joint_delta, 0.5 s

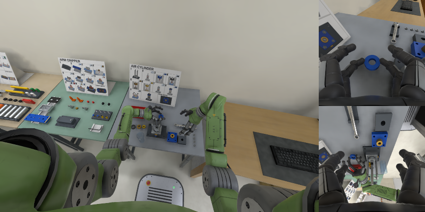R joints -1 -23 69 67 150 142 -46, 457 -91 179, 0 41 -91, -100 0 0, 119, tips 18 -68 146, 18 68 147, -18 68 147, -18 -68 147. L joints 11 9 23 42 96 -92 14, 572 62 56, 29 -87 -41, -95 -31 0, 69, tips 18 42 147, 18 -42 146, -18 -24 147, -18 26 148. Torso joints 807. Base. Camera 106 11 824, 58 8 -81, 14 -99 0

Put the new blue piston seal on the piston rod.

Rt500500500i500500500m500500501r500501501 L500412617598507434647501t500500500i500500500m500512497r500487497 B500500500
